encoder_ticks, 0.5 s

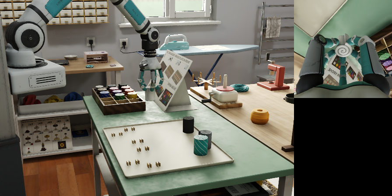R joints 0 43 93 -1 44 -66, 639 3 962, 0 -1 -100, 39 92 -1, 45, tips 0 -31 146, 29 -9 147, 18 24 146, -18 25 146, -29 -10 147. Torso joints 780. Base. Camera -346 -1328 1396, 56 78 -28, 81 -59 -1
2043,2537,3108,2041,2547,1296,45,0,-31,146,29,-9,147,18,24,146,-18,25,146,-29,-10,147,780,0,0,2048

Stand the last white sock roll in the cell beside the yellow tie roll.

1916,2587,3021,2050,2586,1361,30,0,-21,142,13,-5,140,8,12,140,-8,12,140,-13,-5,140,780,0,0,2048
